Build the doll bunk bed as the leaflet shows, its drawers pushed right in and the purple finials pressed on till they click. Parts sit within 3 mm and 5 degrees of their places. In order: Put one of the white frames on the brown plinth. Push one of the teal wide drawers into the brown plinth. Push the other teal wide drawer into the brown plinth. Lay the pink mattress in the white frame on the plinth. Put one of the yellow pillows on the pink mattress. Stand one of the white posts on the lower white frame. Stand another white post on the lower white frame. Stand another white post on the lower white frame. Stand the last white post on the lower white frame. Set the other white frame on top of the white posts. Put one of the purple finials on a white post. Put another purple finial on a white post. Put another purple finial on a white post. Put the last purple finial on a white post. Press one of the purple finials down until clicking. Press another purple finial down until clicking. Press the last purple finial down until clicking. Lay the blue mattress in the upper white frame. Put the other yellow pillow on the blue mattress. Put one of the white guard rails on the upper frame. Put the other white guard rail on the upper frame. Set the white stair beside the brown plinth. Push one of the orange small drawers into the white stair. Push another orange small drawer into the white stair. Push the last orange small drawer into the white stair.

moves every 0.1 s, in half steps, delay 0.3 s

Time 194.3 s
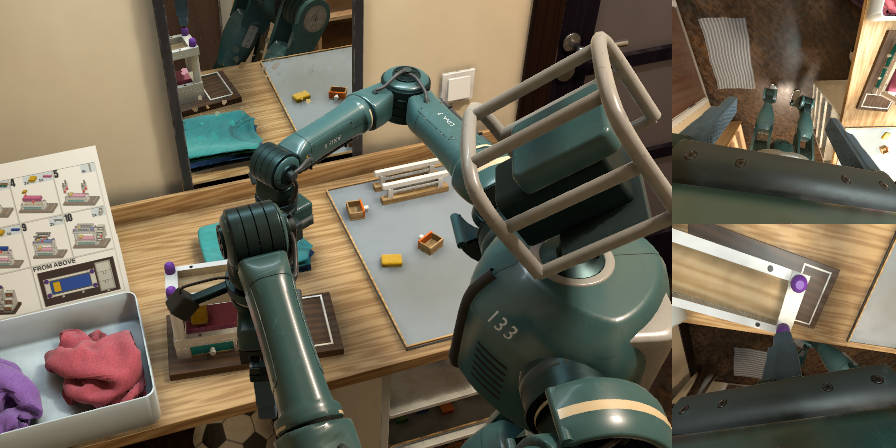C541 R476757509501600500576499565000e531702561 L479700406500600500496500600110e504677344

R501516502
R501516502
hold
hold
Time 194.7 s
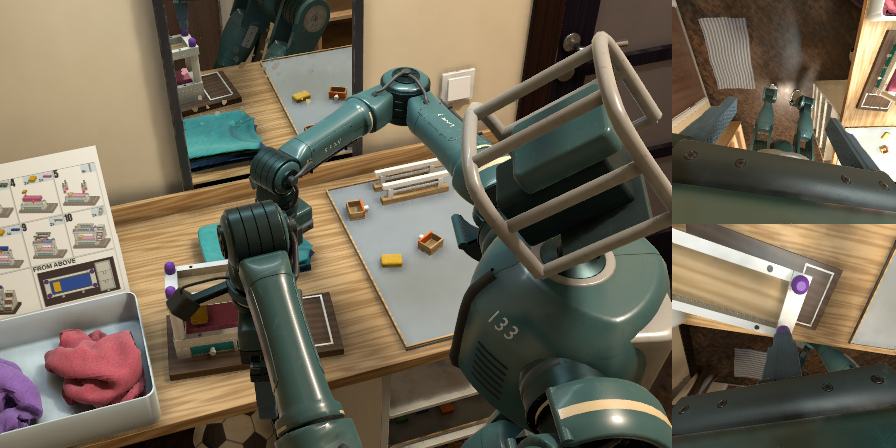C541 R476759509500600500576499565000e531702561 L479700406500600500496500600110e504677344

hold
R501498502
R501482502
R500480500
hold
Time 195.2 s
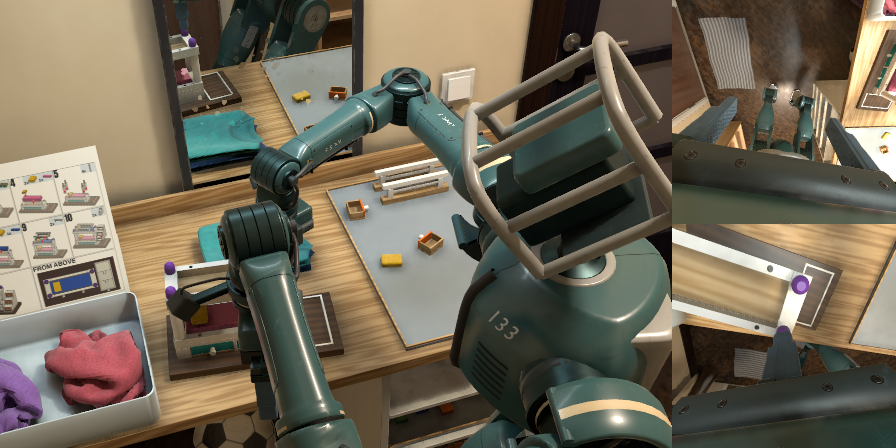C541 R476758509501600501576499565000e531702561 L479700406500600500495500600110e504677344

hold
hold
R513488511500492500540
R528476521500482500540
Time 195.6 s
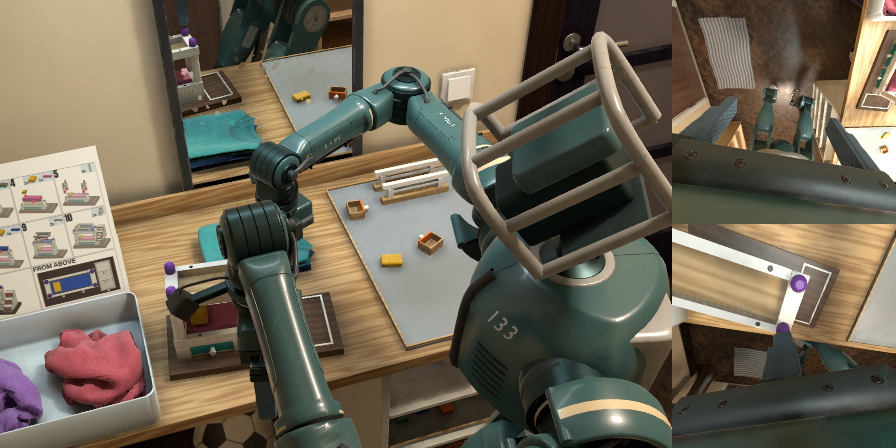C541 R476756509501600500576499565000e531701561 L479700406500600500495500600110e504677344

R544482532500474500540
R556498542500468500540
R562508548500466500540
R565512548500468500538
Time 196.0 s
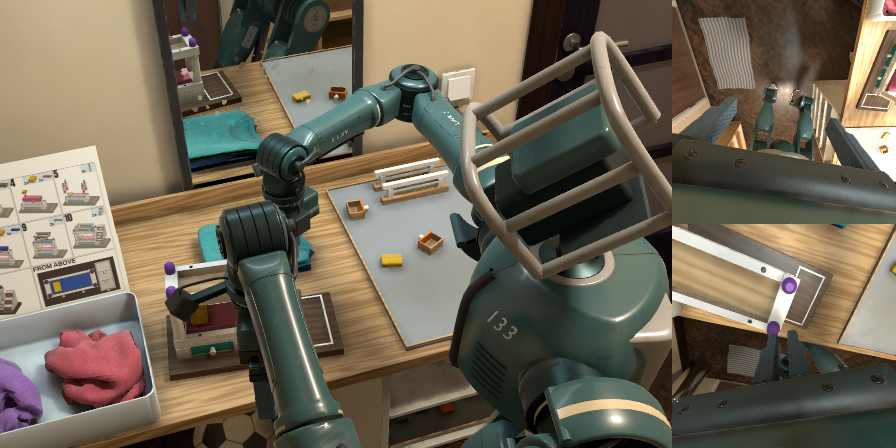C541 R480753512501600500570499571015e534701562 L479700406500600500496500600110e504677344

R565514548500468500500
R565516548502466499500
R565518548502466499500
R562520548499466498500
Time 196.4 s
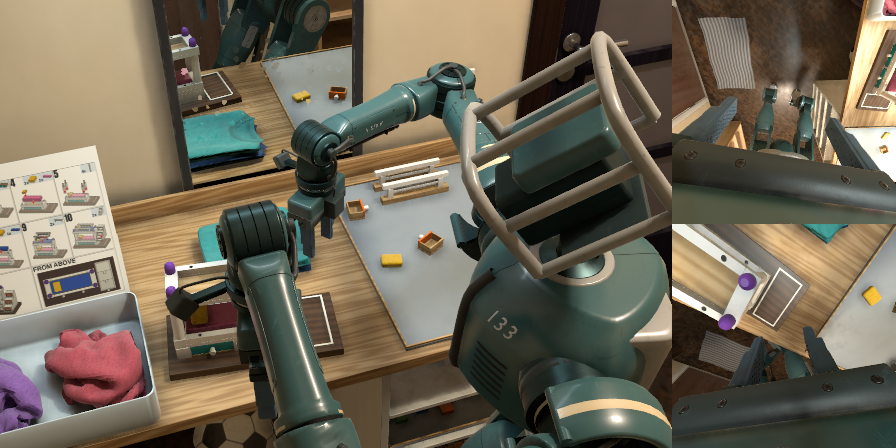C541 R495755523500600501548499588056e556704568 L479700406501600500496500600110e504677344

R558530545499466498500e589512491
R552542539502468499500e578516488
R535550526502476499500
R520550514500484500500
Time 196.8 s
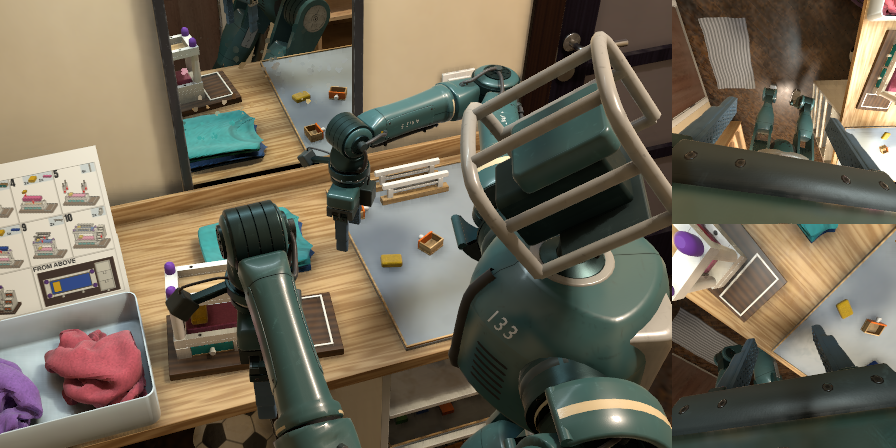C541 R509760533500600501524499597067e576706568 L479700406501600500495500600110e504677344

R508532507
R502510503500498500500
R500500500
hold
